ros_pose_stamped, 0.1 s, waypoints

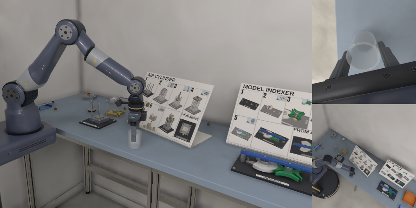R 270 -473 51, 0 1 -100, 91 41 0, 57. Base. Camera -584 -1074 523, 82 48 -30, 52 -85 5
pose: {position: {x: 0.2703, y: -0.4734, z: 0.0511}, orientation: {x: -0.541, y: -0.841, z: -0.002, w: 0.003}}
gripper: {position: 0.0573}
base: {forward: 0.0000, left: 0.0000, turn_left: 0.000}

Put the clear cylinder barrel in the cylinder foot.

pose: {position: {x: 0.2706, y: -0.4712, z: 0.0828}, orientation: {x: -0.541, y: -0.841, z: 0.000, w: 0.001}}
gripper: {position: 0.0510}
base: {forward: -0.0002, left: 0.0005, turn_left: 0.000}
